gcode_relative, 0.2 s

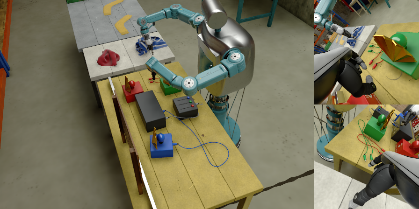R 387 -465 923, -20 -21 -96, 13 96 -24, 72, tips 15 -12 123, 15 105 124, 6 44 74. L 485 -85 946, 8 -3 -100, 29 96 0, 11, tips 18 -28 106, 18 -66 107, 6 -44 74. Base. Camera 853 1332 2159, -18 -68 -71, -95 31 -6

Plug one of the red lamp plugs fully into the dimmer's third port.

T1 G91 G1 X0.0 Y0.0 Z0.0 A0.0 B0.0 C0.0 S71.9
T2 G91 G1 X0.0 Y0.0 Z0.0 A0.0 B0.0 C0.0 S11.5
M100 (base) -2.6 -44.2 -1.6
